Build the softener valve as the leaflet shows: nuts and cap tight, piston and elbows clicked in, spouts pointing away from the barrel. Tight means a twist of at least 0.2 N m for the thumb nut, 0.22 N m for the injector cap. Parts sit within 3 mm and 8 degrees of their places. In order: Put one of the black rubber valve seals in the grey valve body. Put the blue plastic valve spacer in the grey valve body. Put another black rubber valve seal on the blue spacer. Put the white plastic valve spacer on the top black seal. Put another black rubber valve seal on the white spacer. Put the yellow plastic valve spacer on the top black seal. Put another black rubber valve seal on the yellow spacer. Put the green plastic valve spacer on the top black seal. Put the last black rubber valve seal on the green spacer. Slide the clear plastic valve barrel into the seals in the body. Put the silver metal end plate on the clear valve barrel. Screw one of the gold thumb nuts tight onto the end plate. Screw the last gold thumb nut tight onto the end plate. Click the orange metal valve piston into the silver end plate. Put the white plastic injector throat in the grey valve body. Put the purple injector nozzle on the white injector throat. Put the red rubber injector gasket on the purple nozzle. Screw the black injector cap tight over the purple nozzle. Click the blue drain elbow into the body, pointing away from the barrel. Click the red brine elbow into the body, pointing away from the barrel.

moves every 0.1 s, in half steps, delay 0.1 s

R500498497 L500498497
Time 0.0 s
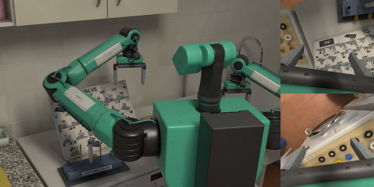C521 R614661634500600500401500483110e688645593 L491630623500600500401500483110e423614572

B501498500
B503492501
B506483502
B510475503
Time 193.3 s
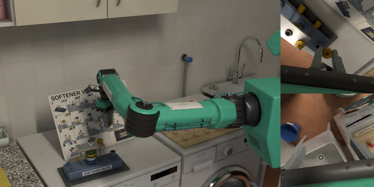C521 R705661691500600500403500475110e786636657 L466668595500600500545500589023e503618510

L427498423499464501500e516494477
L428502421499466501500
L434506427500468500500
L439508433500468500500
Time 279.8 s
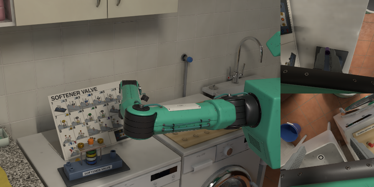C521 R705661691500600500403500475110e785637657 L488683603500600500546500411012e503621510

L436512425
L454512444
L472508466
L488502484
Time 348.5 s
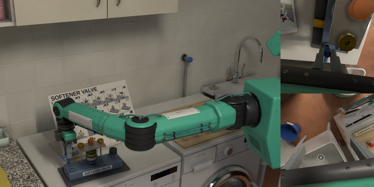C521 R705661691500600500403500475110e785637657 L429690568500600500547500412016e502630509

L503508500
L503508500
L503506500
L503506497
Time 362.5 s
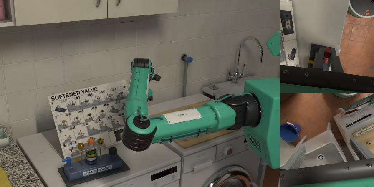C521 R705661691500600500403500475110e785637657 L503657601501600500549500413016e502631510

L413498435e539456449
L414500437501502501500e530476465
L411504438e523490472
L411508438e516498479
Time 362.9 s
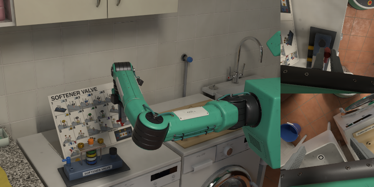C521 R705661691500600500403500475110e785637657 L481657585501600500548500412016e511622498

L412510439e508498491
L411512440e504500496
L411516443500502503500e499502501
L411522446e493502507
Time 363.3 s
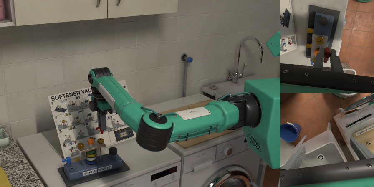C521 R705661691500600500403500475110e785637657 L461660572501600500548499412016e513621495

L410528447e487504515
L413540456
L419554467
L444572481
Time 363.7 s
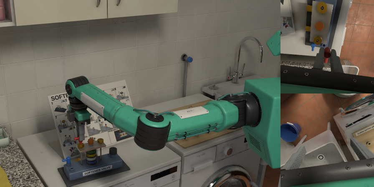C521 R705661691500600500403500475110e785637657 L444665562501600500547500412016e511622498

L477586495
L497578503e497514503
L503554503
L504526501
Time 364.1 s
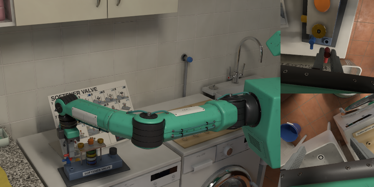C521 R705661691500600500403500475110e785637657 L434682558500600499547499412016e508624501

L503508500
hold
hold
hold
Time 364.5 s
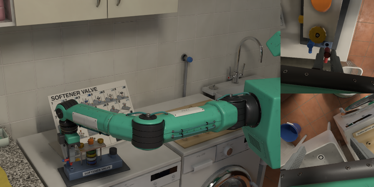C521 R705661691500600500403500475110e785637657 L434688558500600500547500412016e508624501

L503498500
L504502501
L504506501
L504508498
L504508498
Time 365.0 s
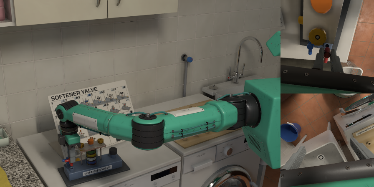C521 R705661691500600500403500475110e785637657 L434689558500600500547500412016e508624501

L501506499
L501506499
L503508500
L503508500
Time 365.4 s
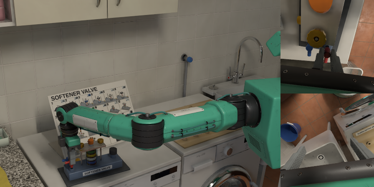C521 R705661691500600500403500475110e785637657 L434691558500600500547500412016e508624501

L501508499
L501508499
L503508497
L503510497
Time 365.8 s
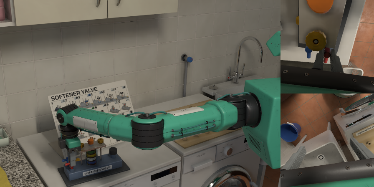C521 R705661691500600500403500475110e785637657 L434693559500600500547500412016e508625502

L503508497
L503506497
L503508497
L503508497
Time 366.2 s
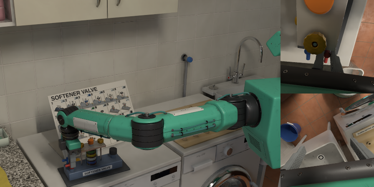C521 R705661691500600500403500475110e785637657 L434694559499600500547500412016e508625502

L501498499500500500500
hold
hold
L501498496
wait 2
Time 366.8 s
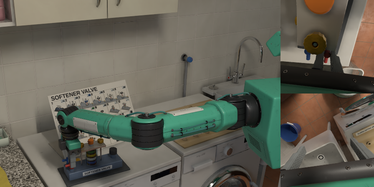C521 R705661691500600500403500475110e785637657 L434695559499600500547500412016e508625502

hold
L503496497
hold
L503496497501500499500
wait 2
L501496496500500500514
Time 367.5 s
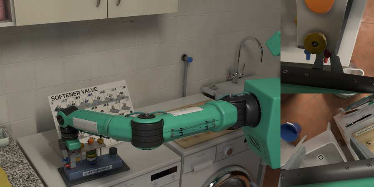C521 R705661691500600500403500475110e785637657 L434695559500600500546500411016e508624502

hold
hold
hold
L503496500
L503484500
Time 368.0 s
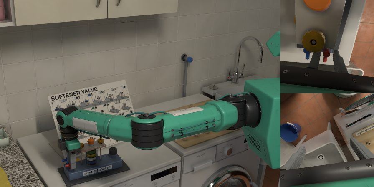C521 R705661691500600500403500475110e785637657 L434694558500600500546500411030e508624502

L504468498
L503444497
L500420497
L497406494e497496503
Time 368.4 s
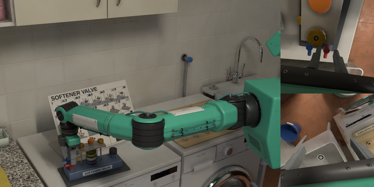C521 R705661691500600500403500475110e785637657 L434688558500600500547500411030e508623501

L494400495e497496506
L494404495e492494512
L496414496e489496515
L497436497
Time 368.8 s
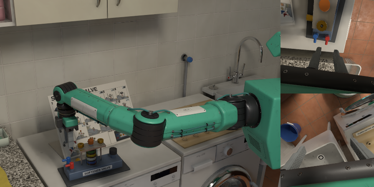C521 R705661691500600500403500475110e785637657 L433667558500600500547500412030e508622502

L498460496
L500480497
hold
hold
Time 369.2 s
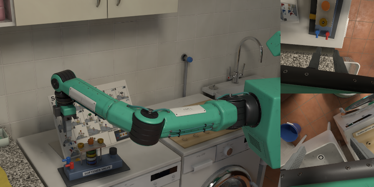C521 R705661691500600500403500475110e785637657 L432658557500600500547500412030e507621503

hold
hold
hold
hold
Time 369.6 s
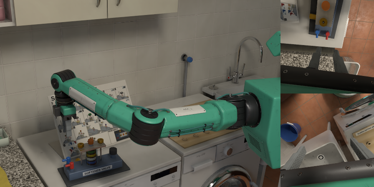C521 R705661691500600500403500475110e785637657 L432658557500600500547500412030e507621504

hold
hold
hold
hold
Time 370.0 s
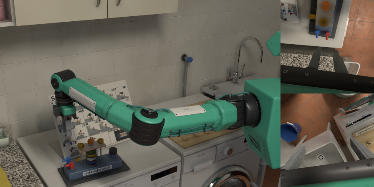C521 R705661691500600500403500475110e785637657 L432658557500600500547500412030e507621504

done
